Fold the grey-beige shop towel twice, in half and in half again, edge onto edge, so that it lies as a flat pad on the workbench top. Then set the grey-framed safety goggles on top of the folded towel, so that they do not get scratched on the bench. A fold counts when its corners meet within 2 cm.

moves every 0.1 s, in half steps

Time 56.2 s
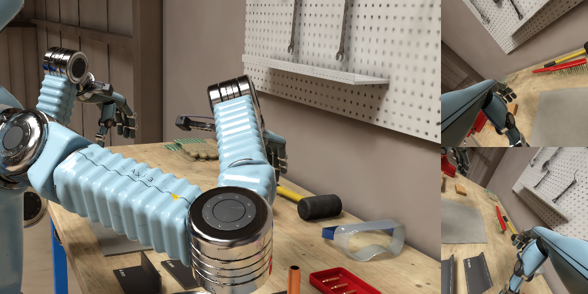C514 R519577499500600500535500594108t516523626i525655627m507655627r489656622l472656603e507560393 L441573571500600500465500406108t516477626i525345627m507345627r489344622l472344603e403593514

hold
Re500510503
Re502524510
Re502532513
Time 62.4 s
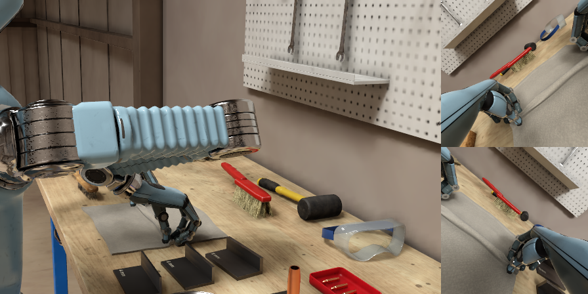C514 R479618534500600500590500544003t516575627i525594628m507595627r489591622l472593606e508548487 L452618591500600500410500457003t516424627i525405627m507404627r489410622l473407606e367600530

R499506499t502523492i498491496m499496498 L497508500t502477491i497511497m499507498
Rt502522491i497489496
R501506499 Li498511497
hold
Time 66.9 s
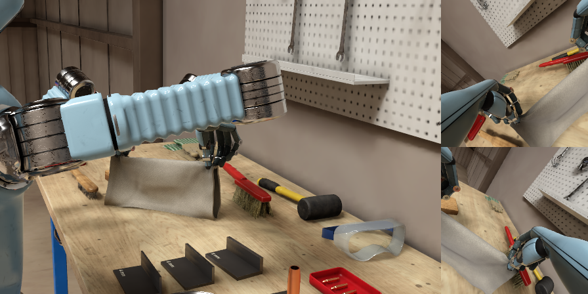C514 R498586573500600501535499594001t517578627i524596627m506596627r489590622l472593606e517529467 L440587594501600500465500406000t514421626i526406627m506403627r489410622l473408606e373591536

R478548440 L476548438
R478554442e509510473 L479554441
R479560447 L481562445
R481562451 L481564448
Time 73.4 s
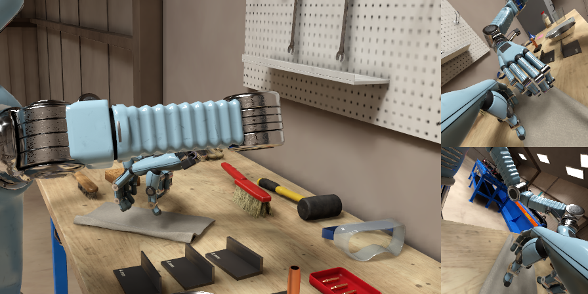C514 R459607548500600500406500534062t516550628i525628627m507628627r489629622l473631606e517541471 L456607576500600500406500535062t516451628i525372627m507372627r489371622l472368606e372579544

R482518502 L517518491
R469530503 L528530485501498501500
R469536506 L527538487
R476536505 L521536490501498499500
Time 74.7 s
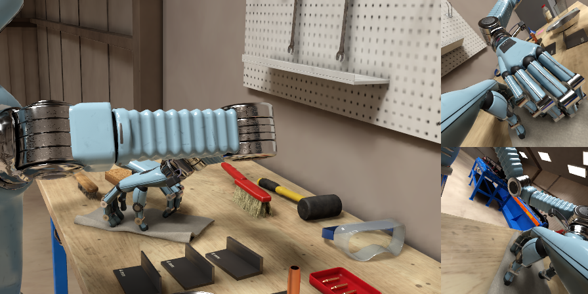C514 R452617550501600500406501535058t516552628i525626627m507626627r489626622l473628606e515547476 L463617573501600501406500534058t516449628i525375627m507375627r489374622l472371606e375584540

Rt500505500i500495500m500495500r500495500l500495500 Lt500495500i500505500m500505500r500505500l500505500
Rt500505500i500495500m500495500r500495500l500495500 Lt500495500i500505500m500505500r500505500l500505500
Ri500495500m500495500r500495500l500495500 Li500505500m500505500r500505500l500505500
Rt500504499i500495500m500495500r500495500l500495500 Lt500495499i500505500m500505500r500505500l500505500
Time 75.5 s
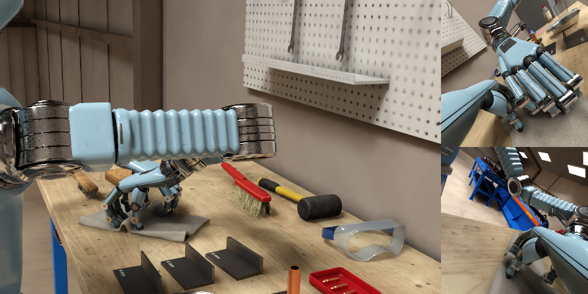C514 R452618550501600500406500535033t516564627i525614627m507613627r489613622l473614606e515547476 L463618573501600501406500534034t516437627i525387627m507387627r489387622l472385606e375584540

Rt500505501i500495501m500495501r500495500l500495500 Lt500495499i500505500m500505500r500505500l500505500
Rt500505501i500495501m500495501r500495500l500495500 L499506501t500495502i500505501m500505501r500505500l500505500
Rt500505500i500495501m500495501r500495500l500495500 Lt500495500i500505501m500505501r500505500l500505500
Rt500505499i500495500m500495500r500495500l500495500 Lt500494499i500505500m500505500r500505500l500505500
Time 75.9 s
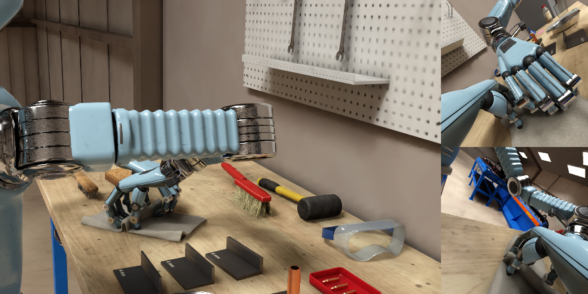C514 R452618550501600500406500535022t516570627i525608627m507607627r489607622l472608606e515547476 L463617573501600501406501534021t516431628i525393627m507393628r489394622l472392606e375584540

Ri500495500m500495500r500495500l500495500 L499508501i500505500m500505500r500505500l500505500
Ri500495500m500495500r500495500l500495500 Li500505500m500505500r500505500l500505500
Rt500501499i500495500m500495500r500495500l500495500 Li500505500m500505500r500505500l500505500
Rt500507499i500495500m500495500r500495500l500495500 Lt500498499i500505500m500505500r500505500l500505500
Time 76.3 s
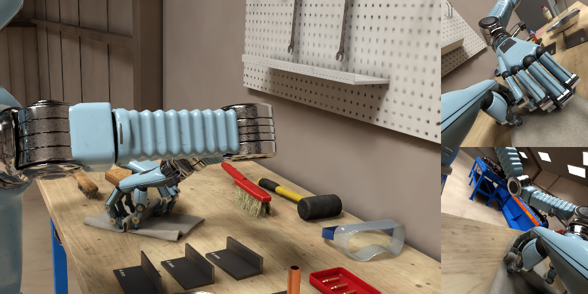C514 R452618550501600500406500535013t516573627i525603627m507602627r489600622l472601606e515547476 L463618573501600501406501534012t516427627i525398627m507399627r489400622l472398606e375584540

Rt500507499i500495500m500495500r500495500l500495500 Lt500499500i500505500m500505500r500505500l500505500
Rt501502500i500495500m500495500r500495500l500495500 Li500505500m500505500r500505500l500505500
Rt501495501i500498500m500499500r500495500l500495500 L497508500i500505500m500506500r500505500l500506500
Rt501509497i499497499m499498499r500498500l500501500 Li500506500m499501500r500505500
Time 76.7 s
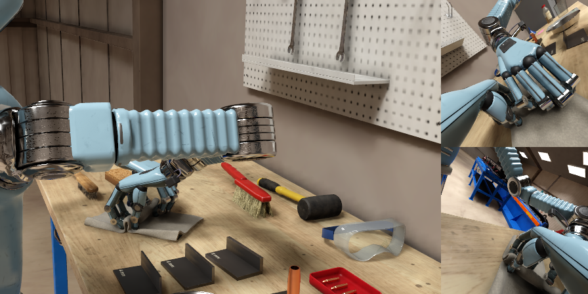C514 R452617550501600500406501535010t516574628i526599628m507599628r489595623l472595606e514547476 L464618573501600501406501534008t516427627i525402627m507402628r489407622l472405606e375584540

R503506497t501518494i498493498m499496498 Lt500492498i499503499m499502499r500502500l501501500
Rt502523492i498490497m499494498 Lt501485495i498507497m499505498
Rt502521492i498489497 Lt502479493i497510497m500507498
L499510501t502480493i498511497
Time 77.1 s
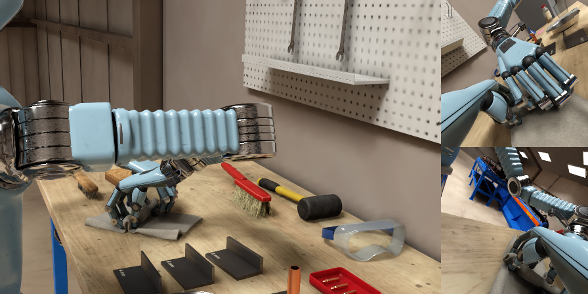C514 R452618550501600500406501535005t515578626i525599627m506600627r489595623l472597606e515547476 L463618573501600501406500534005t516424627i525403627m506402627r489409622l473406606e375584540

Rt503519492
hold
Lt502480492i497513496m499509497r500502500l500501500
L500508500499500501500
hold
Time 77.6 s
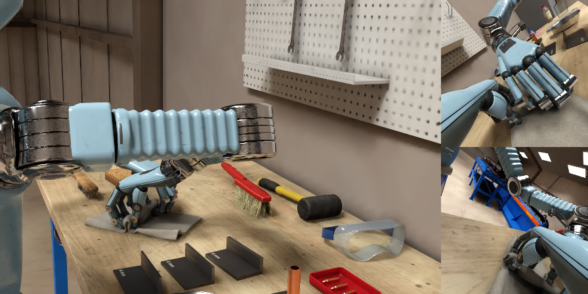C514 R452618550501600500406501535005t515578626i524599627m506600627r489595623l472597606e515547476 L463618573501600501406500534004t516423627i525403627m507402628r489409622l473407606e375584540

hold
R499488499 L499492501
R496464499499500501500 L496468501
R493440499 L493442502
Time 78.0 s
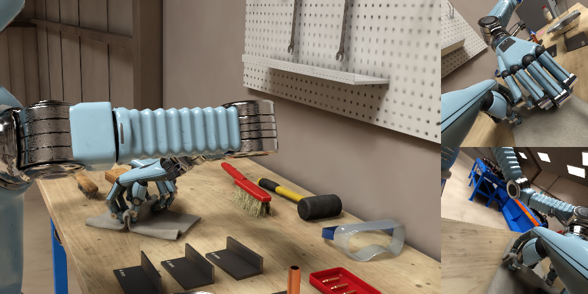C514 R452612550500600500406500535004t515579626i524599627m506600627r489595623l472597606e515545475 L463613573500600500406500534004t516423627i525403627m507402628r489410622l473407606e375583541

R490426499 L487424502499500501500
R486422500e499456499 L484420502
R483422503e496452501 L483420503
R476422502 L473420505
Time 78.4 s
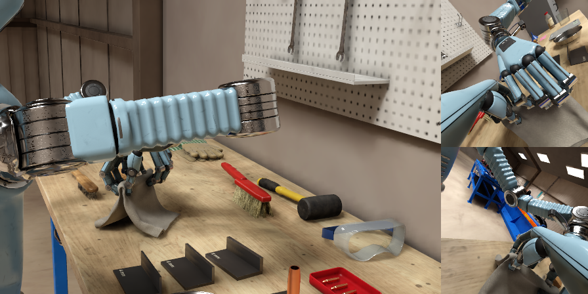C514 R449597550500600500406500535004t515579626i524599627m506600627r489595623l472597606e515536474 L460598573499600500406499534004t516423627i525403627m507402628r489410622l473407606e374576544

R466424503 L465420505
R455432506 L451430505
R442444508 L436442508500502500500
R438460510e481472526 L431458508
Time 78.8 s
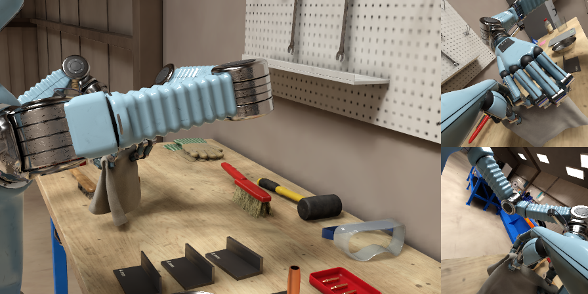C514 R438582552500600500406500535004t515579626i524599627m506600627r489595623l472597606e512529478 L448582575500600500406500534004t516423627i525403627m507402628r489410622l473407606e367571548

R439474508e479474527 L434472508
R458486506 L453486505499502501500
R483494503501502501500 L479492502
R499500499
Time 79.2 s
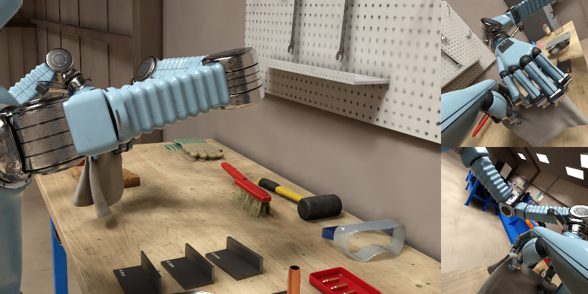C514 R430579553500600500406500535004t515579626i524599627m506600627r489595623l472597606e509526483 L440580576500600500406500535004t516423627i525403627m507402628r489410622l473407606e361571549

hold
hold
hold
hold
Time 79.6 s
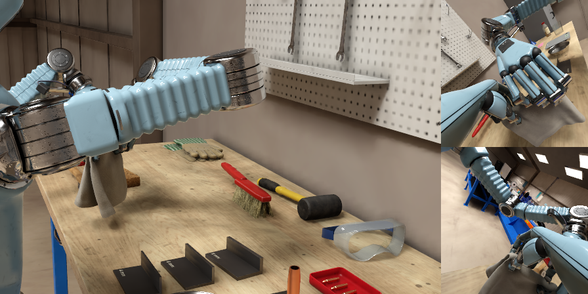C514 R431579553500600500406500535004t515579626i524599627m506600627r489595623l472597606e509526482 L440580576499600500406499535004t516423627i525403627m507402628r489410622l473407606e362571549

R501500499 L497498500
hold
hold
hold
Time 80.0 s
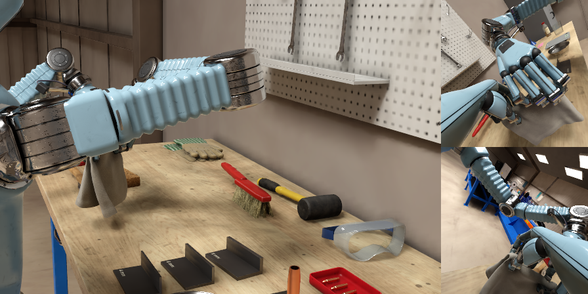C514 R431579553499600500406500535004t515579626i524599627m506600627r489595623l472597606e509526482 L440579576499600500406499535004t516423627i525403627m507402628r489410622l473407606e361571549

hold
hold
hold
hold
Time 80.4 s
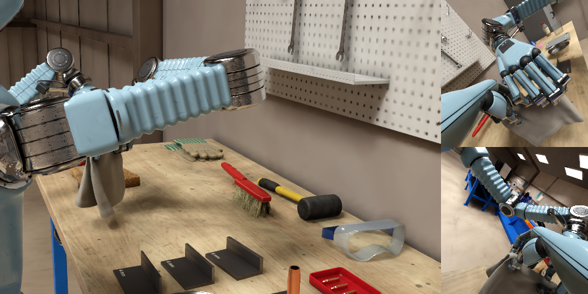C514 R431579553500600500406500535004t515579626i524599627m506600627r489595623l472597606e509526482 L440579576499600500406499535004t516423627i525403627m507402628r489410622l473407606e361571549

R518512493 L520510491
R539524485499500499500 L542522482
R556532479 L558530478501500499500
R560534478 L560532478
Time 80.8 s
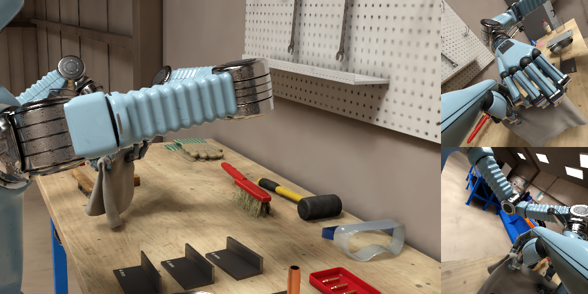C514 R440585550500600500406500535004t515579626i524599627m506600627r489595623l472597606e512529477 L449585572500600500406500535004t516423627i525403627m507402628r489410622l473407606e365573548

R559538476e522518460 L559536476
R559540476e518514464 L560540478
R559544479e518516467 L559544476
R559550479 L558548478
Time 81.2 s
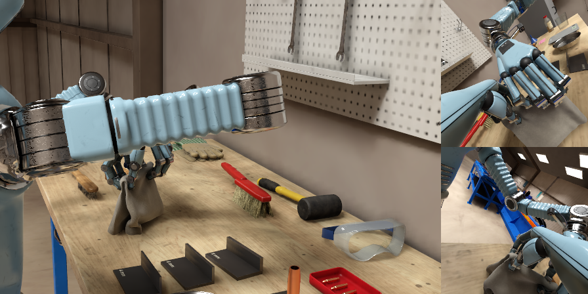C514 R452593545500600500406500535004t515579626i524599627m506600627r489595623l472597606e517533469 L461593568500600500406500535004t516423627i525403627m507402628r489410622l473407606e373576545

R553556479 L553554479
R551558479 L551558479
R551556482 L549558481
R551554482500500497500 L549554481
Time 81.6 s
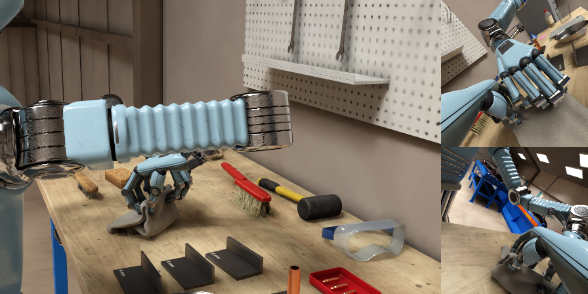C514 R465607540500600500406500535004t515579626i524599627m506600627r489595623l472597606e519540463 L474607563500600500406500535004t516423627i525403627m507402628r489410622l473407606e381580540

R552542481 L552540481
R553526479e505506480 L552524481
R549514481e504496482 L548512482
R538506484 L539506485
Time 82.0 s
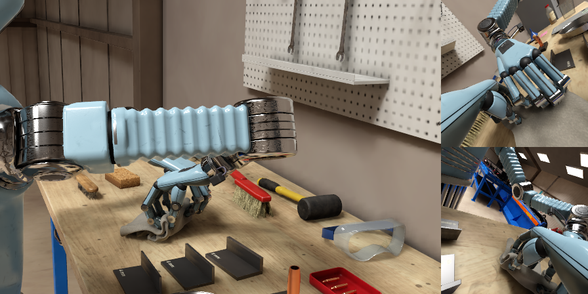C514 R475612537500600500406500535004t515579626i524599627m506600627r489595623l472597606e520542458 L484612559499600500406500535004t516423627i525403627m507402628r489410622l473407606e389579537

R522502491 L522500491
L507500496
hold
hold
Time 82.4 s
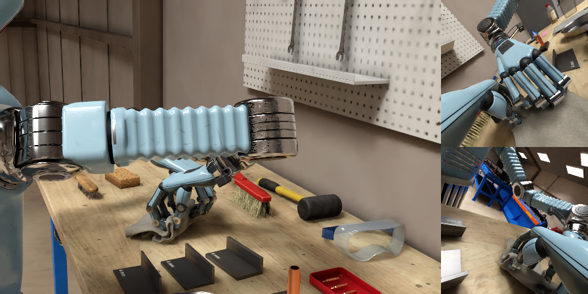C514 R478612536500600500406501535004t515579626i524599627m506600627r489595623l472597606e521542457 L487612558500600500406500535004t516423627i525403627m507402628r489410622l473407606e392579536

R499500499
R499500499500500500500t502515494i499493498m500496499r500502500l500502501 Lt501484494i498510497m500507498r500497501l499498501
Rt501498500i500507501m501510501r500513502l499514503 Lt501500500i500494501m500492501r500487503l498485504
Rt501477503i500524502m501521502r500531501l499528502 Lt500523502i501473502m500480502r500470502l499468503
Rt501470502i500531501m500526501r500534499l500529501 Lt500529502i500466500m499473501r500466500l500465499
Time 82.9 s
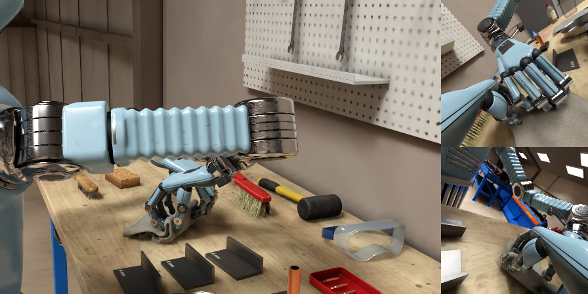C514 R478612535500600500406500535020t516573627i525609628m507610628r489610625l471613610e521542457 L487612558500600500406500535019t516428628i525393629m507393629r489395625l471390611e392579536

Rt501471500i500526499m500520500r500524498l501520498 Lt500526501i500472498m500479500l501480497
Rt500485499i500512499m500514499r500510498l501513497 Lt500512500i499488498m500484498r500487498l502487496
Rt500494497m500507499 Lt500507499i500497499r500492498l501493498
Rt500500498
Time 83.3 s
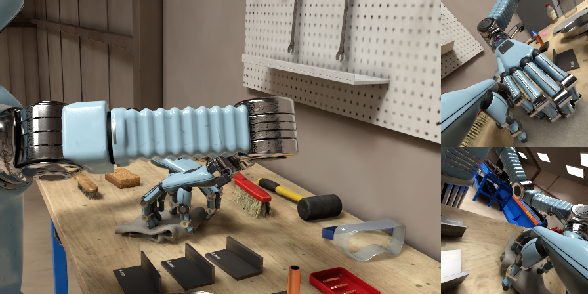C514 R478612535500600500406500535072t516544629i525633628m507632628r489634623l472635607e521542457 L487612558500600500406500535070t516454631i525366628m507369628r489370624l472366607e392579536

Lt500500498m500499499
hold
hold
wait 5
R506498497 L497492500
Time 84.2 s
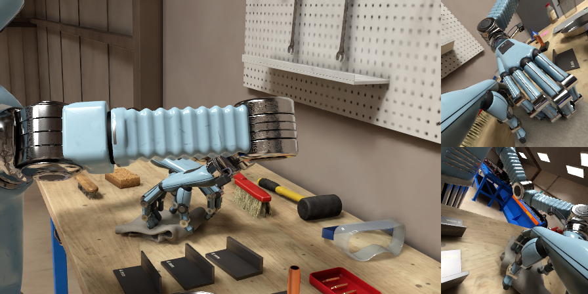C514 R478612535500600500406500535072t516545628i525633628m506633627r489634622l472637607e521542457 L487612558500600500406500535072t516455628i525366627m507367627r489366622l472363606e392579536

R517492494 L496476501
R527488490 L493462502
R531488488 L489458503
R532488487 L482458507
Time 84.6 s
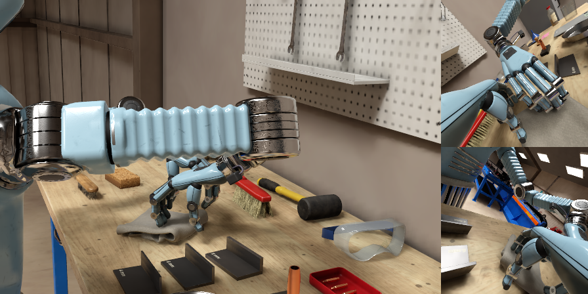C514 R484610533500600500406500535072t516545628i525633628m506633627r489634622l472637607e521541455 L485604559500600500406500535072t516455628i525366627m507367627r489366622l472363606e391577537

R532490487 L473458510499500499500
R535490487 L463460512
R541486487 L455464515499500499500
R544476487500504500500 L448468519499498496500
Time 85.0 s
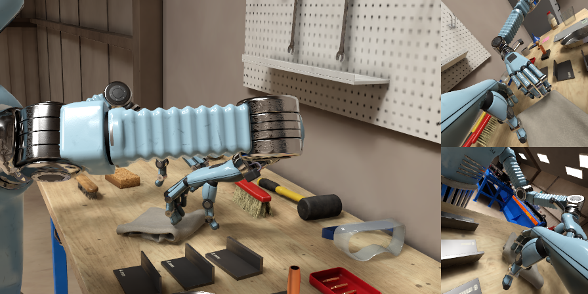C514 R492607530500600500407500535072t516545628i525633628m506633627r489634622l472637607e521540452 L477596562502600500406502534072t516455628i525366627m507367627r489366622l472363606e385576541

R546458487501508499500 L444474521497498494500
R552442486501512499500e500468475 L442480522497498494500
R558434489501516499500e498466470 L444486524496498493500
R565440490503520497500e497470466 L444492524496498493500
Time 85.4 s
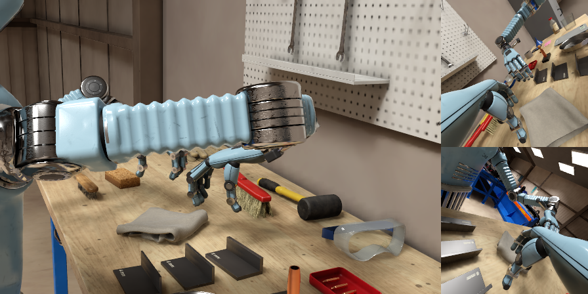C514 R504594528501600502411500545072t516545628i525633628m506633627r489634622l472637607e521534445 L465592567507600498406508532072t516455628i525366627m507367627r489366622l472363606e375579543

R578452489504526496500 L441498524497498492500
R590464487506532497500 L440500525496498490500
R596474487506536497500 L440502525496498490500
R597482489506538494500 L440506525497496492500
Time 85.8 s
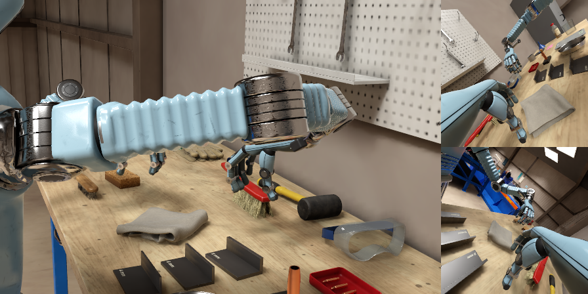C514 R525587525504600505425500566072t516545628i525633628m506633627r489634622l472637607e521530438 L452592573515599496406516530072t516455628i525366627m507367627r489366622l472363606e365583543

R599488490506540494500 L441508524497496492500
R600494488504540493500 L442506522497498492500
R600498488504540493500 L444506524497498492500
R600502491506540491500 L442508525497496492500
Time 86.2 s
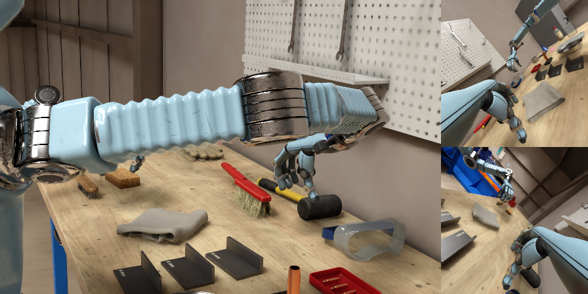C514 R547586523510599506448500586072t516545628i525633628m506633627r489634622l472637607e520530433 L439593578522597494407523528072t516455628i525366627m507367627r489366622l472363606e356587541

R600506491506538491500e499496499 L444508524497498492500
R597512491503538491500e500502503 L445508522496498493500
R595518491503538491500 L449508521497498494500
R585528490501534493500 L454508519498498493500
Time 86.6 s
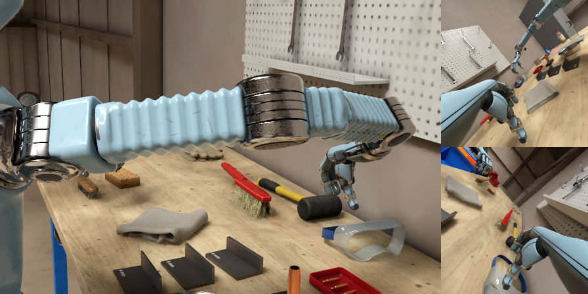C514 R569589520517598505475500597072t516545628i525633628m506633627r489634622l472637607e520531434 L428595583528596493408529525072t516455628i525366627m507367627r489366622l472363606e349589540

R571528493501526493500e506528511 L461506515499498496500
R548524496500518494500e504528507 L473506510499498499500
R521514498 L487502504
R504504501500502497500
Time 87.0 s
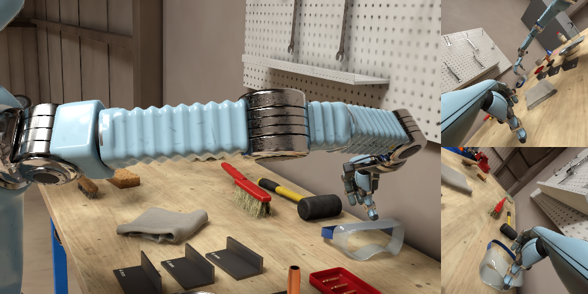C514 R578593519520598503485500599072t516545628i525633628m506633627r489634622l472637607e521536436 L423596585530595492408531524072t516455628i525366627m507367627r489366622l472363606e346589539

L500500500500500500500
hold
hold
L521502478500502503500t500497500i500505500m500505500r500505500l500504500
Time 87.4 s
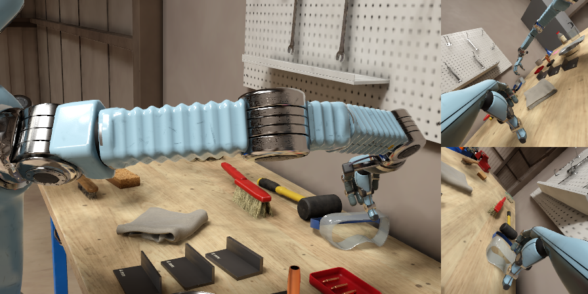C514 R578593519520598503485500599072t516545628i525633628m506633627r489634622l472637607e521536436 L424596585530595492408531524072t516455628i525366627m507367627r489366622l472363606e347589539

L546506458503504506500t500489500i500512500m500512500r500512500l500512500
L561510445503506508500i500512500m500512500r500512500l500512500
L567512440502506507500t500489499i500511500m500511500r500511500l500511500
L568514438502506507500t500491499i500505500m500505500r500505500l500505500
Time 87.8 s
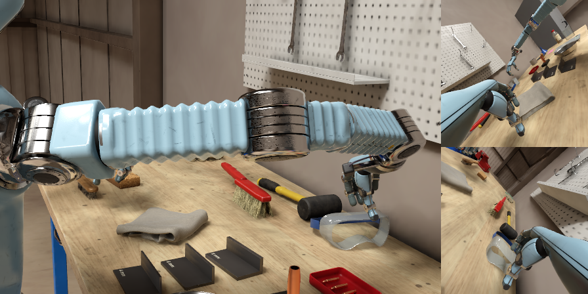C514 R578593519520598503485500599072t516545628i525633628m506633627r489634622l472637607e521536436 L438599572524597493407525529045t516443628i525381627m507382627r489381622l472378606e351593537

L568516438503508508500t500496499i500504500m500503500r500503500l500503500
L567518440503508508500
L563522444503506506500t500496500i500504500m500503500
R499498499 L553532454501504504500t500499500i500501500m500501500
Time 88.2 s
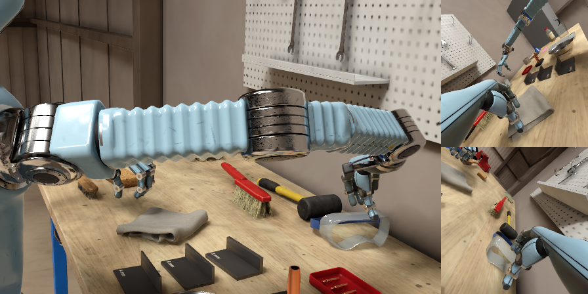C514 R578593519520598503485500599072t516545628i525633628m506633627r489634622l472637607e521536436 L450603561518598494408519533038t516439627i525384627m507384627r489382622l472380606e359595535

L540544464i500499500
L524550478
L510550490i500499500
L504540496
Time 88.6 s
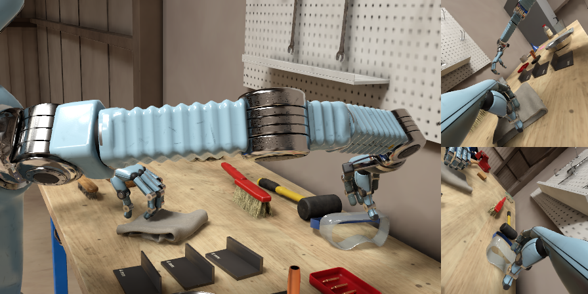C514 R578593519520598503485500599072t516545628i525633628m506633627r489634622l472637607e521536436 L456614555517598493408518534037t516438627i525384627m507384627r489383622l472380606e362600531

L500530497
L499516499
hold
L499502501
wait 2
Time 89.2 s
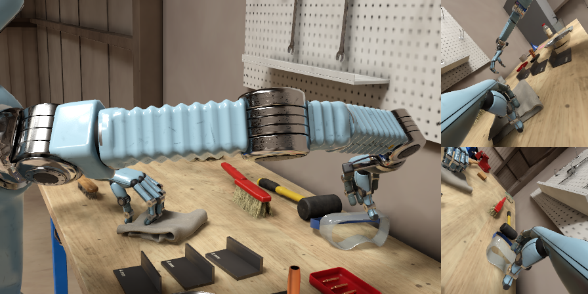C514 R578593519520598503485500599072t516545628i525633628m506633627r489634622l472637607e521536436 L457617555517598494408518534038t516438627i525383627m507384627r489383622l472380606e362601530

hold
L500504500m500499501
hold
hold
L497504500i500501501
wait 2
